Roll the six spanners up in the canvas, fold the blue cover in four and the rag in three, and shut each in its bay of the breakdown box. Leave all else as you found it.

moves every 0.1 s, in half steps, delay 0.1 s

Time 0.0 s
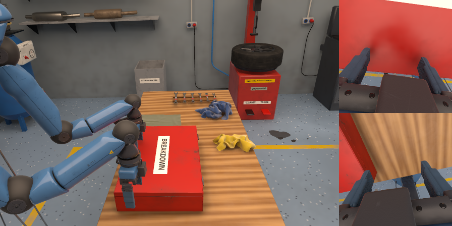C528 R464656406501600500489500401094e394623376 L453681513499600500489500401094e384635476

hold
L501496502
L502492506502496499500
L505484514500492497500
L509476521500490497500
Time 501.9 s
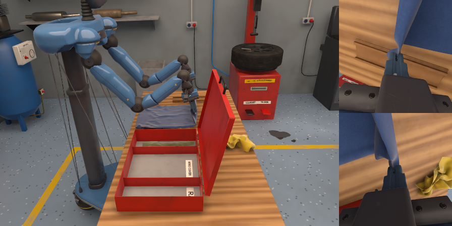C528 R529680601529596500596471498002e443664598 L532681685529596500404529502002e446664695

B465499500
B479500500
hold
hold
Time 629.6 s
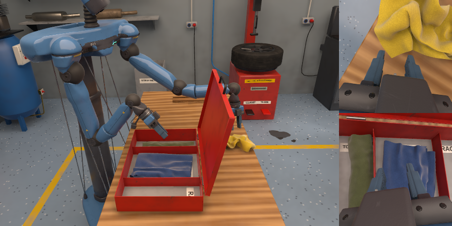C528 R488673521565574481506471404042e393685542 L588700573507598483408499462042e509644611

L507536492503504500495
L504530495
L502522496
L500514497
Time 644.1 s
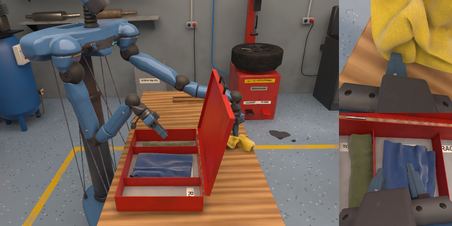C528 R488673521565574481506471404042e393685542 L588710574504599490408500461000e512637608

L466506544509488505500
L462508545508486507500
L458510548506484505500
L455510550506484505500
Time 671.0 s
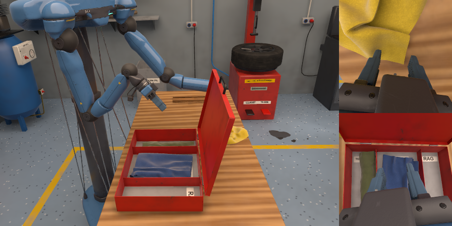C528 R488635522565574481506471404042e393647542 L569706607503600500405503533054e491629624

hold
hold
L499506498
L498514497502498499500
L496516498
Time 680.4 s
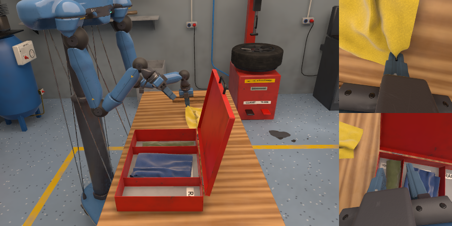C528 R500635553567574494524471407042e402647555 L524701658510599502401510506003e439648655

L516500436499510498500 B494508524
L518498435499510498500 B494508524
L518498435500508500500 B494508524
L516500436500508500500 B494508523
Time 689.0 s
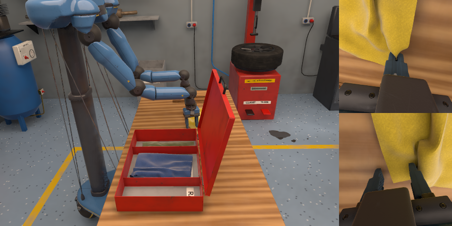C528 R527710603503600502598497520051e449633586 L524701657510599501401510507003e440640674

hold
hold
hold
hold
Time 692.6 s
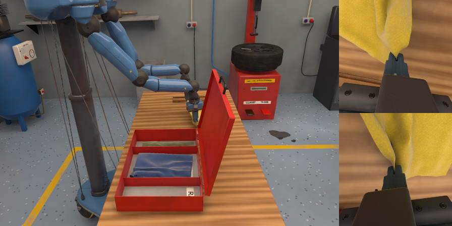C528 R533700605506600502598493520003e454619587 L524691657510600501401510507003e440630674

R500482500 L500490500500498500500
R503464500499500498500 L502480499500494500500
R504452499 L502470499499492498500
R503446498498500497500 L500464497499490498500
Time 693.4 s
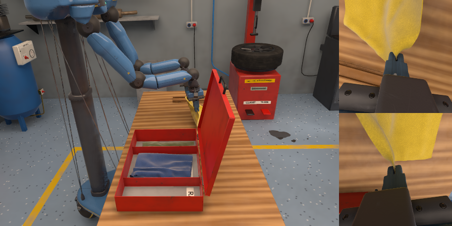C528 R535680604511599501597489520003e450622586 L525679656512599501401512497003e441630674

R503436498499500496500 L500448497498488497500
R500436497499498496500 L498446494498488494500
R499436493499496493500 L494442489495486491500
R496438488500496490500 L490438487491486489500
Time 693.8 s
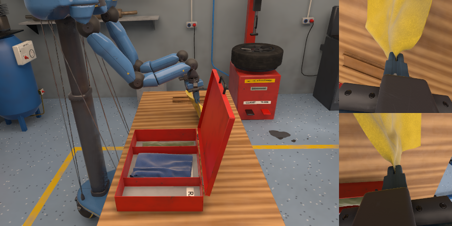C528 R535664603516599500596484522003e449623586 L525665655517598499403517485003e440630674

R496440485499496488500 L487438487487486487500
R496442482497494490500 L486438488486486485500
R498444484497492490500 L485438487486486485500
R497444487497492490500 L485440484485488487500
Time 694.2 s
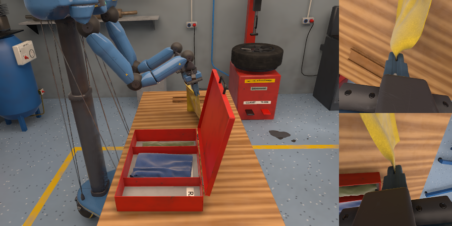C528 R535652600524597500594477526003e447624585 L522652652527596493407525474003e437631674

R496442488499494488500 L483440485485488487500
R496442488497494487500 L479442486486488485500
R493442488497492487500 L475444484488490484500
R486444488499492486500 L472446484486490485500
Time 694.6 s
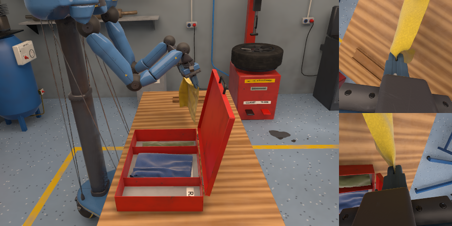C528 R533638597534594500589468532003e446625584 L517638648540590485413532462003e432633675

R484446489501494484500 L468448485486488485500
R484448489501494484500 L466448486486490485500
R484456489500494487500 L469454486487492487500
R485466491499494488500 L475462487490492487500
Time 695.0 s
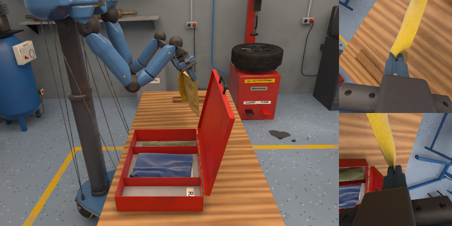C528 R530627595544590502584458536003e444626583 L511628645550584480420537453003e428634675

R487474493500496490500 L480472488493494491500
R491480495499498493500 L484480489494496495500
R496488495500498497500 L491488495
L497496500499500498500
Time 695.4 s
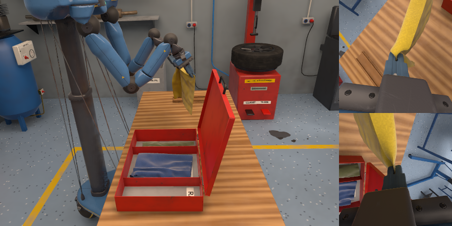C528 R528622593549587503580453538003e442627582 L507622643556580478424538447003e425635675

R501500502
hold
hold
hold
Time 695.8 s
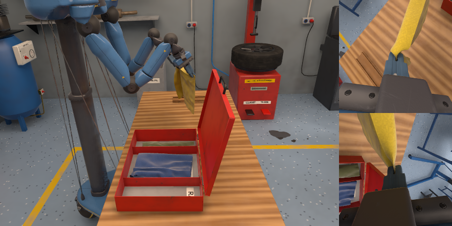C528 R528622593549587504580453538003e442627582 L507622643556580477424539448003e424635675

hold
hold
R500498500
hold
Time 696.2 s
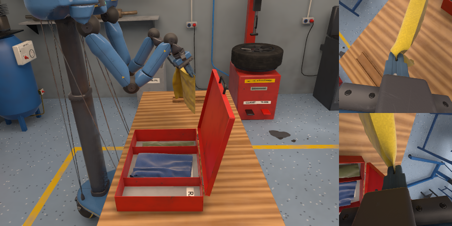C528 R528622593549587504580453538003e442627582 L507622643556580477424539448003e424635675

hold
hold
hold
hold
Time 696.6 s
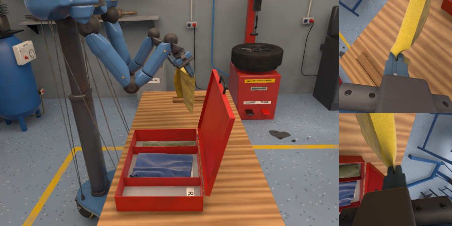C528 R528622593549587504580453538003e442627582 L507622643556580477424539448003e424635675

hold
hold
hold
hold
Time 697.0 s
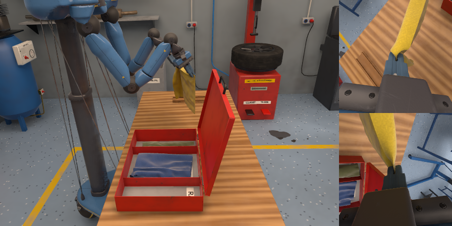C528 R528622593549587504580453538003e442627582 L507622643556580477424539448003e424635675

hold
hold
hold
hold
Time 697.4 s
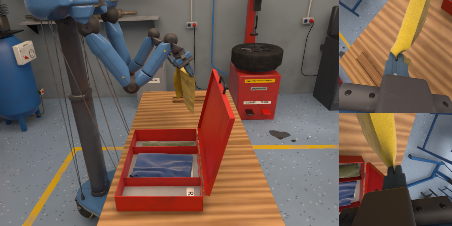C528 R528622593549587504580453538003e442627582 L507622643556580477424539448003e425635675

hold
hold
hold
hold
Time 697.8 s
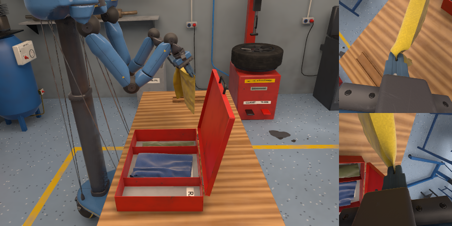C528 R528622593549587504580453538003e442627582 L507622643556580477424539448003e424635675

hold
hold
R500488500499496496500 L496490498497496500500
R503476498498494491500 L494480495494494499500
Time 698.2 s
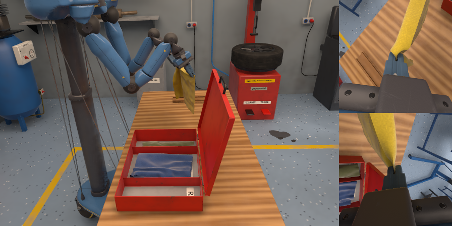C528 R528621593550587504579453538003e442627582 L506621643556579477424538447003e424635675

R505470496497494490500 L491472492493492501500
R502470496495494491500 L490468490491492502500
R502472496497494492500 L491472492493494501500
R503478500498494494500 L492478493494496499500
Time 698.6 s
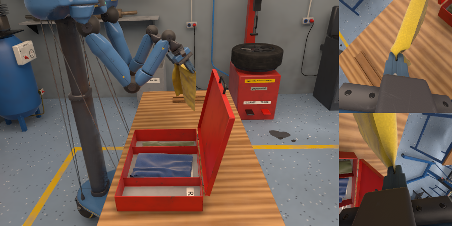C528 R529614593556583504573448544003e444626582 L504615641558578476428535440003e428634673

R501488502 L495488496
hold
hold
hold
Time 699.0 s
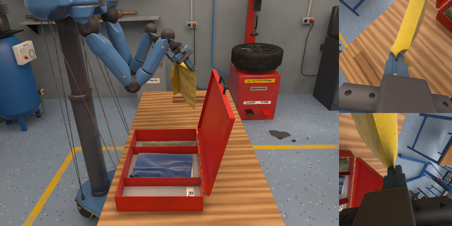C528 R529613593557582505572447545003e444626582 L504613640558578475428534439003e429634672

hold
hold
hold
B499498501
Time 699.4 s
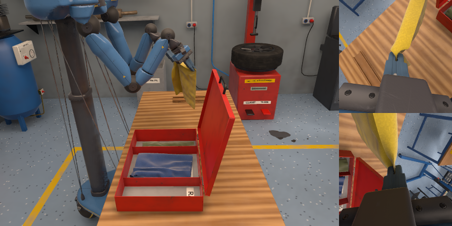C528 R529613593557582505572447545003e444626582 L504613640558578475428534439003e429634672

B497495503
B496492504
B495489505
L498498497500498500500 B493486506
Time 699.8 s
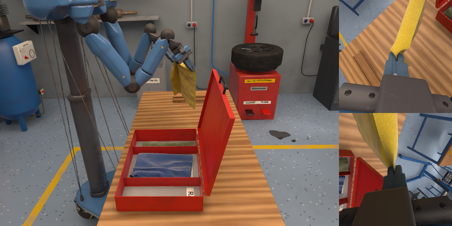C528 R528613592557582505572448546003e443626579 L502613639558578476429534439003e427634670

B491484508
B491482509
B490479510
B488477512
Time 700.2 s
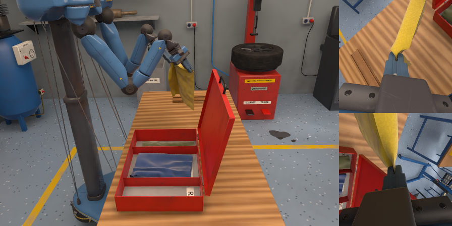C528 R524613587557582507570447548003e440626573 L497613634559578478431534436003e421634663

B487475513
B486472513
B485470515
B484468516
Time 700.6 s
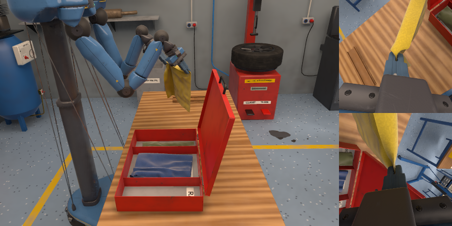C528 R520613582556582509569448551003e437626566 L491613628559578480433534434003e415634655

B483466517
B482464518
B481462518
R499498498 B480460519
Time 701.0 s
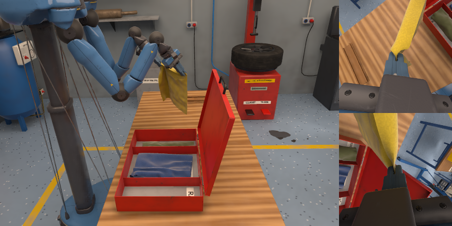C528 R513613573556582512565448555003e430626551 L482613617561578484437534430003e403634638

B479459520
B479458521
B479456522
B478455522
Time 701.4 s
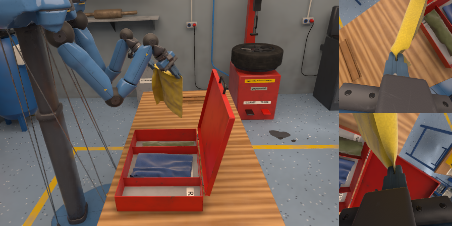C528 R507613564555582516562447558003e427626539 L473613606561578487442534426003e395634625

B477454522
B477453523
B477452524
B476452524
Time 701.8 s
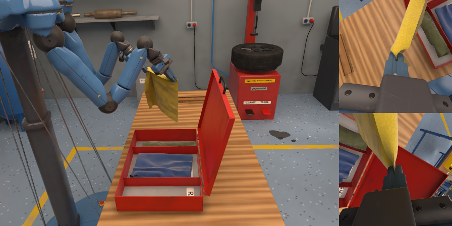C528 R501613553554582519558447562003e422626522 L464613592562578492447534422003e384634606

B476452524
B476451524
B476451524
B476451524
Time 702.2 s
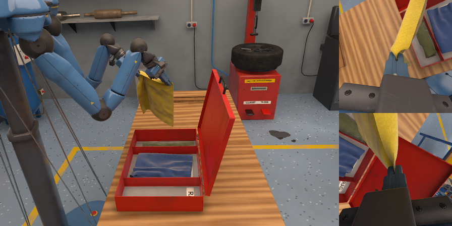C528 R494613540552582523553447567003e419626504 L455613577563578496453534419003e375634585

B476452524
B476452524
B476452523
B477453523
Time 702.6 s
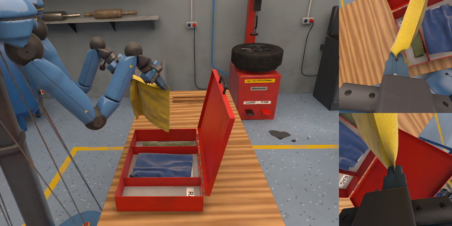C528 R489613527550582527548447570003e417626486 L447613561563578501459534415003e367634563

B477453523
B477454522
B478455522
B479457522
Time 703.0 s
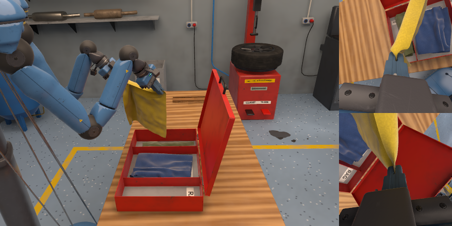C528 R486613514548582531543447574003e416626468 L441613545563578505465534413003e361634541

B479458521
B479460520
B480461519
B481462518
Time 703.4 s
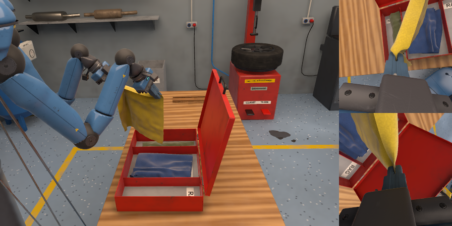C528 R483613503546582534538447576003e416626452 L436613531562578510471534411003e356634521

B483464517
B484467517
B484469516
B485470514
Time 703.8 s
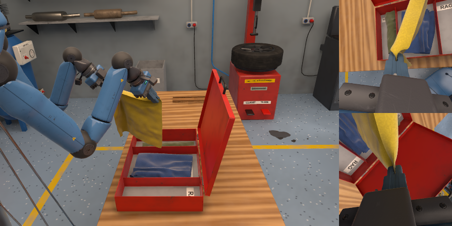C528 R481613493544582536534447578003e418626438 L433613518561578513476534409003e354634504

B486473513
B487476512
B489478511
B490479510
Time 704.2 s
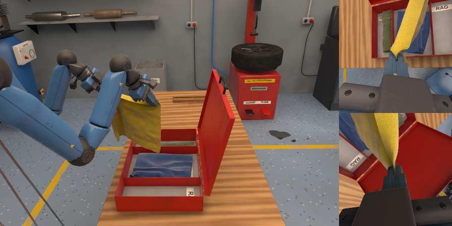C528 R480613485543582538530447579003e419626427 L431613509561578515480534408003e353634490

B491482509
B492485508
B494488506
B495490505
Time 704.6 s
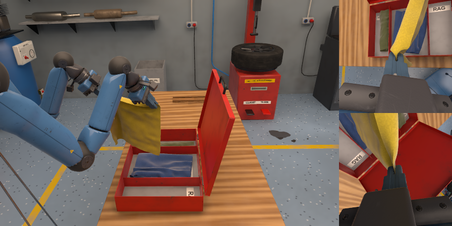C528 R480613481541582539528447580003e420626420 L431613502560578517482534408003e352634482

B496493504
B497496502
hold
hold
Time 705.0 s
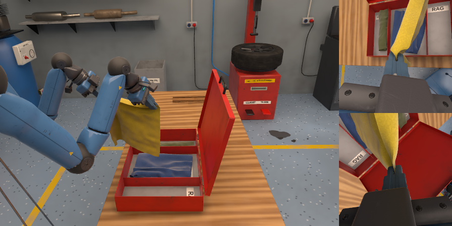C528 R480613479541582540528447580003e421626418 L430613500560578518483534408003e352634478

hold
hold
hold
hold
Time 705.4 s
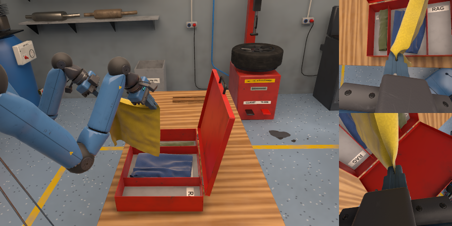C528 R480613480541582539528447580003e421626418 L430613501560578517483534407003e352634478

hold
hold
hold
hold
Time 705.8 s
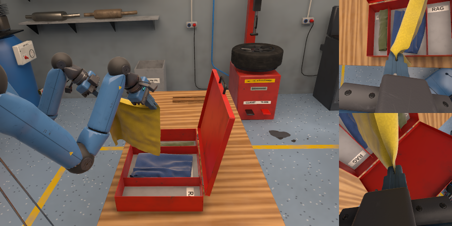C528 R480613479541582540528447580003e421626418 L430613500560578517483534408003e352634478

hold
hold
hold
hold
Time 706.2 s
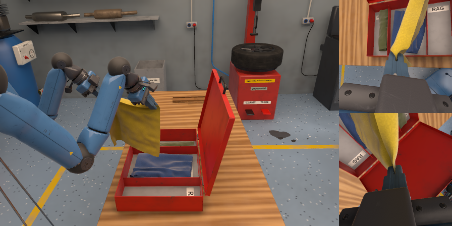C528 R480613479541582540528447580003e421626418 L430613501560578517483534407003e352634478

hold
hold
hold
hold
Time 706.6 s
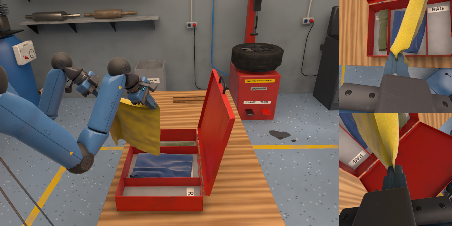C528 R480613479541582540528447580003e421626418 L430613501560578517483534408003e352634478

hold
hold
R511500494494500495500 L507500487497500500500
R523500487487500493500 L516500472493500501500
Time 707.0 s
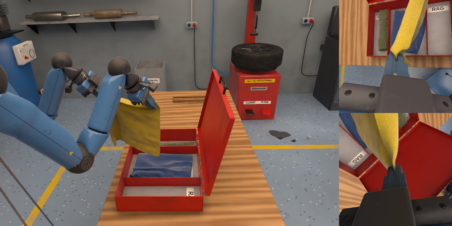C528 R480613479542582539527448581003e421626418 L430613500560578517483534407003e352634478

R532502480481500492500 L522502463490498500500
R538506478477498490500 L526502459490498500500
R540506476476498488500 L529504452488498501500
R539504475476498488500 L529508449486498501500
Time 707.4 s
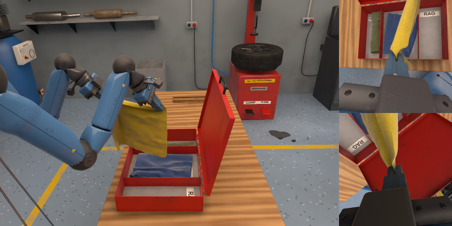C528 R487614475547584527523459588003e423624419 L436614492560579512484527405003e355633476

R537504476477496490500 L527508454487498500500
R537506479477494493500 L524506456488498501500
R537506479479494496500 L524504459488496501500
R534508479482494496500 L522506460488496501500
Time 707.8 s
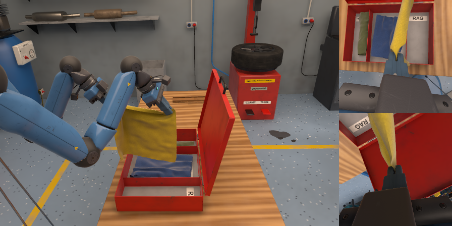C528 R496615470552585513518474595003e426623421 L442616481559581506485518403003e359632474

R531510478483492498500 L521508461490496503500
R530512479484492502500 L519510462492496503500
R528516481485492504500 L520514464491494505500
R526518482485492504500 L519518465489494506500
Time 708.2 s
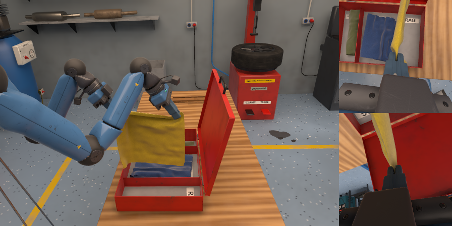C528 R504619465551586505511488599003e430621421 L447619472556583502489509401003e362631471

R526518485486492505500 L517520466489494506500
R525520486488492507500 L515520468492492506500
R520518487492492509500 L511520471492492506500
R516514488493494508500 L507520477494494505500
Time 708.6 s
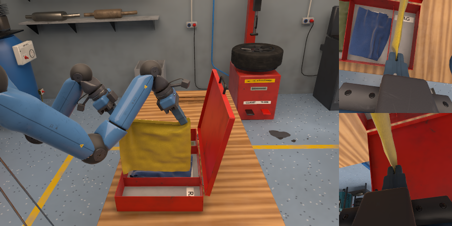C528 R509623462546589500506497600003e433619420 L451623465552585499494503400003e364630469

R513512490495496506500 L505516484496496505500
R508510494496496505500 L503510488496496505500
hold
L499500498
